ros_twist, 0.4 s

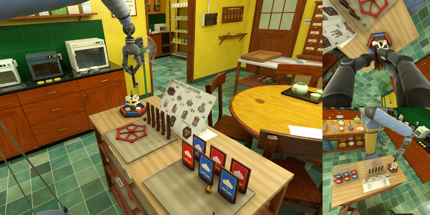R 889 29 332, -2 2 -100, -70 72 3, 2, tips 0 -13 176, 15 12 177, -15 12 177. Base. Camera 307 -1088 679, 52 72 -45, 80 -60 -5

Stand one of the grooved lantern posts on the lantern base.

twist: {linear: {x: 0.020, y: 0.251, z: -0.011}, angular: {x: 0.06, y: 0.01, z: -1.56}}
gripper: {position: 0.000}
thumb: {thumb_x: 0.000, thumb_y: 0.000, thumb_z: 0.000}
index: {index_x: 0.000, index_y: 0.000, index_z: 0.000}
middle: {middle_x: 0.000, middle_y: 0.000, middle_z: 0.000}
cmd_vel: {linear: {x: 0.000, y: 0.000}, angular: {z: 0.000}}
